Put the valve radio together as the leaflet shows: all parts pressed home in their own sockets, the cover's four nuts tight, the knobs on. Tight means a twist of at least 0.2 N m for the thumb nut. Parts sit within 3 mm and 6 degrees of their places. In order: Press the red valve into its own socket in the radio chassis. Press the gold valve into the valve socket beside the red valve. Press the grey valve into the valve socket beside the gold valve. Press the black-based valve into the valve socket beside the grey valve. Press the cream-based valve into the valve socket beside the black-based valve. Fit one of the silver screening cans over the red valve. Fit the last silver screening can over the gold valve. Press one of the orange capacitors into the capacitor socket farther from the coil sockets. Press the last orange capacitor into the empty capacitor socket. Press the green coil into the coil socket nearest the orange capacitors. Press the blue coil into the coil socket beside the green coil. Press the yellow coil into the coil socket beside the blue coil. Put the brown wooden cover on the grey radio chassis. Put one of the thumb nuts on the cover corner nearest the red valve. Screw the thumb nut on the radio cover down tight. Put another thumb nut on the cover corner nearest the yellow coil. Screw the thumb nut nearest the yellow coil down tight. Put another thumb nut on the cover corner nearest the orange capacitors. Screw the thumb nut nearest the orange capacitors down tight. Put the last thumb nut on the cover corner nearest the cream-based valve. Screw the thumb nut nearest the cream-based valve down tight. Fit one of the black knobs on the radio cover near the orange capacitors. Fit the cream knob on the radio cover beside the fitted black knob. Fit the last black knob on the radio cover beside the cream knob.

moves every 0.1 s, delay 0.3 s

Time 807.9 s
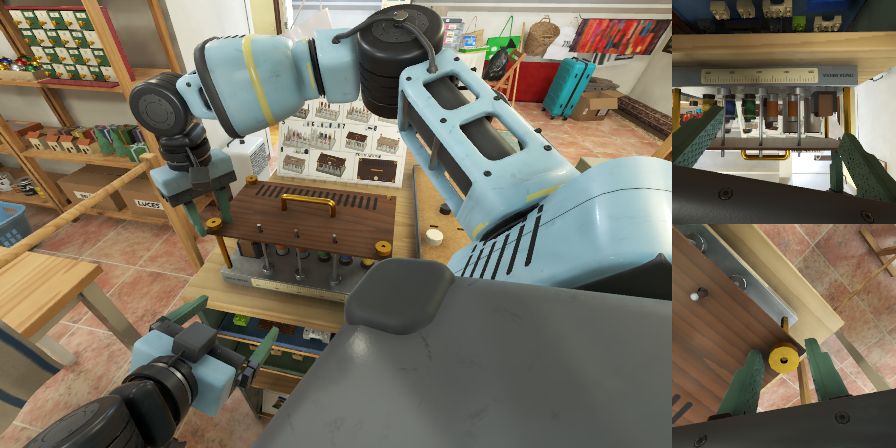C540 R449584348502600499430501428040e524516346 L468594308521545587408480533110e405560204 E445540

R500500500500500500497
hold
R500500500500500500497
hold
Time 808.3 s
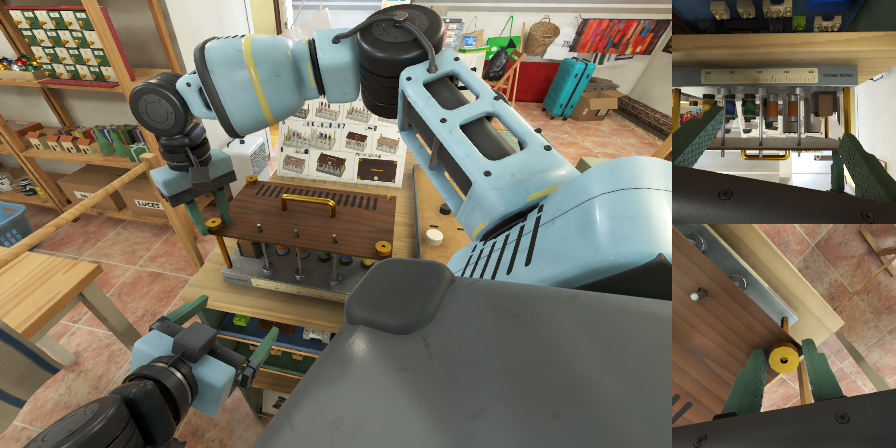C540 R449584348502600499430501428035e524516346 L468594308521545587408480533110e405560204 E445540

R500500500500500500497
hold
R500500500500500500497
hold
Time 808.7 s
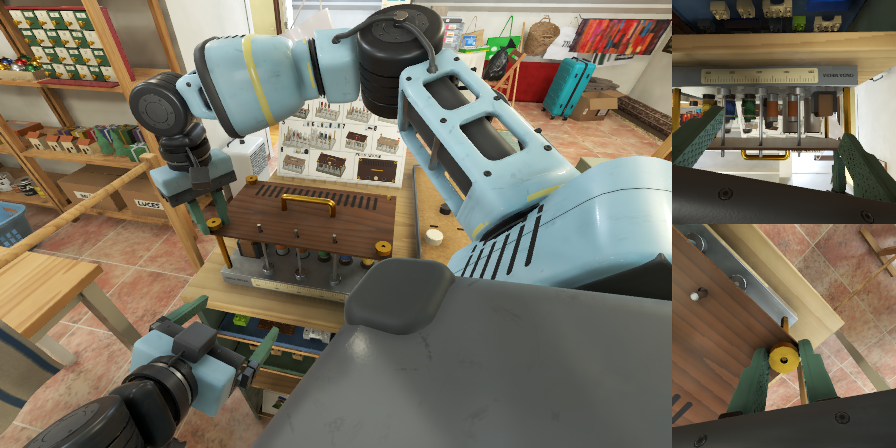C540 R449584348502600499430501428029e524516346 L468594308521545587408480533110e405560204 E445540

R500500500500500500497
hold
R500500500500500500497
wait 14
R500500500500507500500
R500500500500521500500
R500500500500533500500
R500500500500533500500
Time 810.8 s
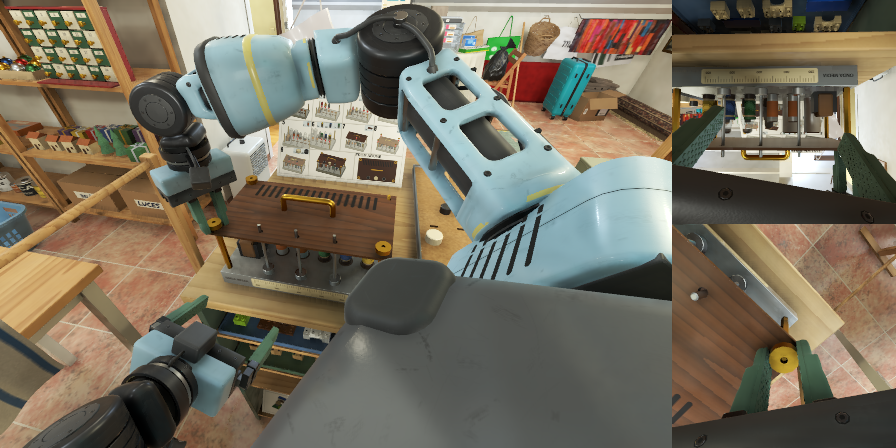C540 R449584348502600499430501429025e524516346 L468594308521545587408480533110e405560204 E445540

R500500500501524500500
R500500501501516500500
R500500500500513500500
R500500500500513500500
